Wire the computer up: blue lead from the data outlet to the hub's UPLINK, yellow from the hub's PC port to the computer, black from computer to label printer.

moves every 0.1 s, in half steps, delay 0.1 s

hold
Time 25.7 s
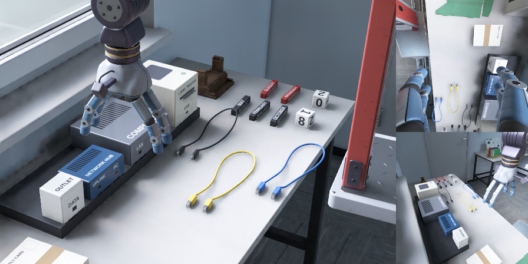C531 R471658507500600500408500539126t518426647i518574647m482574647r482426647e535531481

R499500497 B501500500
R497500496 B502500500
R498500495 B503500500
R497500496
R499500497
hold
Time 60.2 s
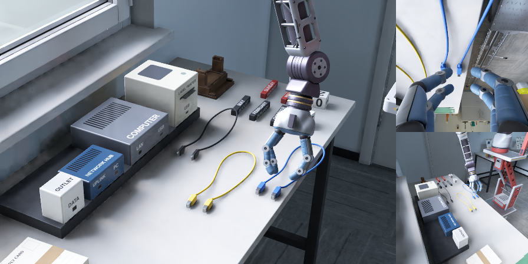C531 R556720569480587454592500461033t518475647i518525647m482525646r482475647e549574609

Re470510519
Re470508519
Re470510519
Re470512519
Re471512518
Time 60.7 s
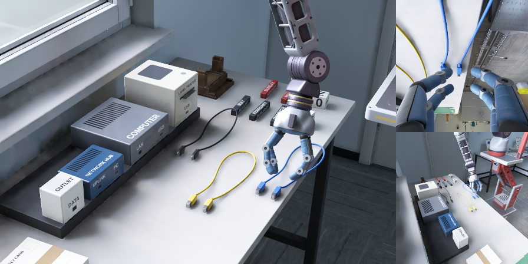C531 R556720569480587454592500461033t518475647i518525647m482525646r482475647e540576614

Re474512517
R500500500e478510516
Re484510512
R500502500e488506508
hold
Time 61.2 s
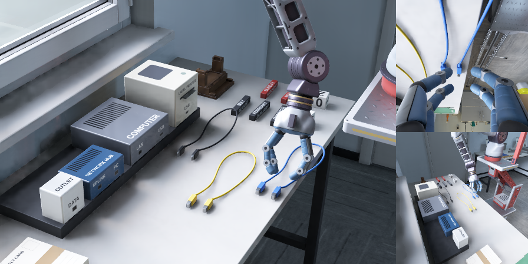C531 R556720569480587454592500461033t518475647i518525647m482525647r482475647e535579617

hold
hold
hold
hold
R497502500504500498500i500499500m500499500
R493502502508502497500t500502500i500498500r500502500
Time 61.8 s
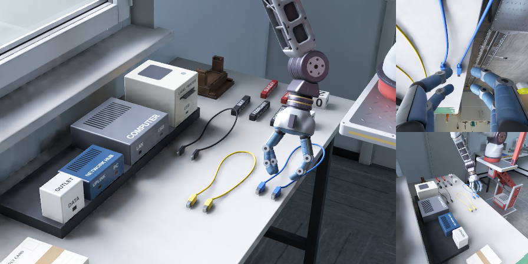C531 R556720569480587454592500461033t518475647i518525647m482525647r482475647e535579617

R492504503512502495500t500503499i500495499m500495499r500505499
R490504505515502492500t500510497i500486496m500486496r500514496
R489506504516502490500t500502500i500498500m500498500r500502500
R487506502518504492500t500506499i500492498m500492498r500508498
R490506502518504492500t500497502i500504502m500504502r500496502
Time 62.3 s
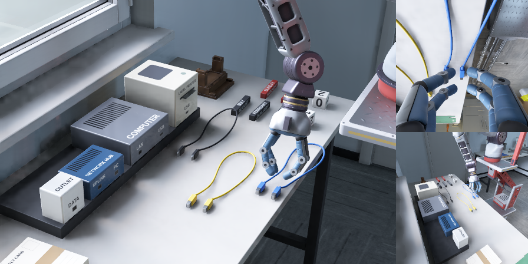C531 R554721570484592463591500460018t518482645i518516644m482516644r482484644e532576607

R490504502518504492500t500501500i500497500m500497500r500503500
R490506502518502492500t500508497i500487496m500487496r500512496
R490506502518502492500t500502501i500500501m500500501r500500501
R490506502518502492500t500503499i500497499m500497499r500503499
R489506504518504492500t500506498i500492497m500492497r500508497
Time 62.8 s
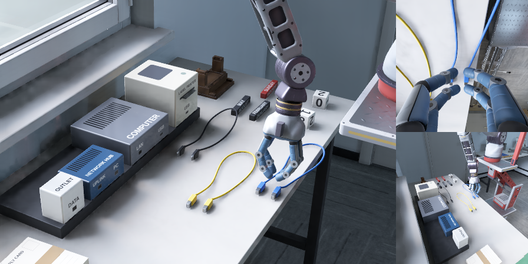C531 R552723571491597479590499457009t518486645i518511644m482511644r482489644e527572591

R489506504518504492500t500500501i500503502m500503502r500497502
R489504504516504490500t500502500i500496500m500497500r500503500
R489506504516502490500t500495503i500507504m500506504r500494504
R490506502517502493500t500499501i500501501m500501501r500499501
R492506501514502493500t500504499i500494498m500494498r500506498
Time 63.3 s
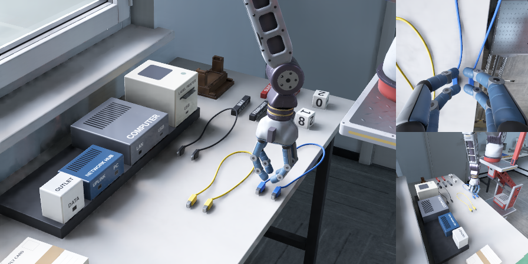C531 R549724572498600494589499454008t518487646i518511646m482511646r482489646e526570578

R494504500510502495500t500501500i500502500m500501500r500499500
R496502502m500502501r500498501
Ri500505502
Rt500499501
hold
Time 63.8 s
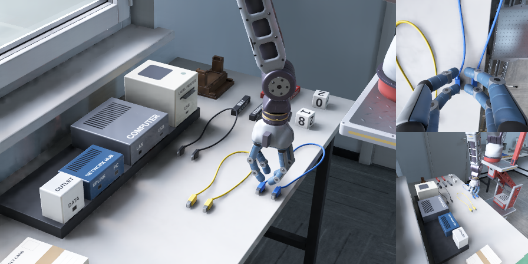C531 R548725573500600499588500453010t518487647i518513647m482512647r482487647e526570575

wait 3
R500502500
R501504498
R501506498
hold
R500504500
hold
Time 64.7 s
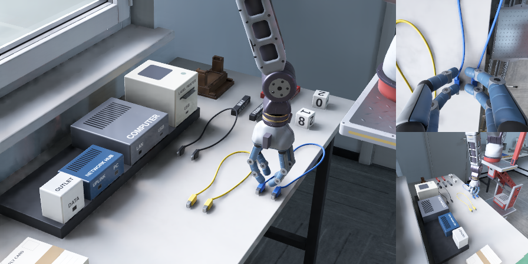C531 R549726572500600499588500453010t518487647i518513647m482512647r482487647e525571575

hold
R500502500
hold
hold
R500502500
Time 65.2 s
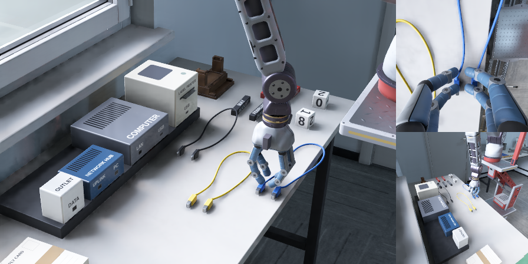C531 R549726572500600499588500453010t518487647i518513647m482512647r482487647e525572575

hold
hold
R500500500
hold
Rr500499500
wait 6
R500502500
R499502502
R497502503
R495502503
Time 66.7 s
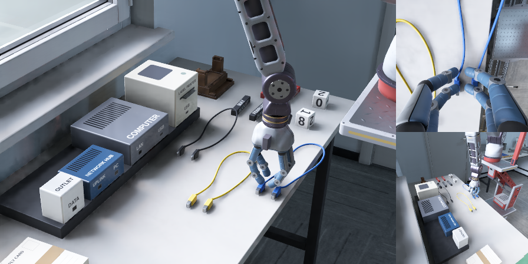C531 R548726573500600499588500453010t518487647i518513647m482512647r482488646e525572575

R495502503r500499501
R495500503
R495500503
R495502503r500497502
R495502503
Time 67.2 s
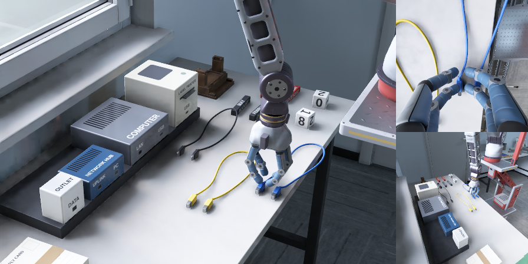C531 R547726573500600499588500453010t518487647i518513647m482512647r482489646e525572576

R495502503r500496502
R493502502r500495502
R493502502r500495502
R495500503
R495500503r500500499
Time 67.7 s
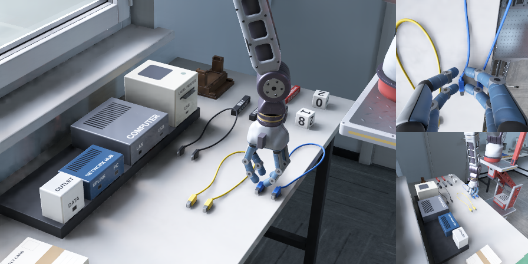C531 R546726574500600499588500453010t518487647i518513647m482512647r482485648e525571577

R495500503r500502499
R495502503
R495502503
hold
hold
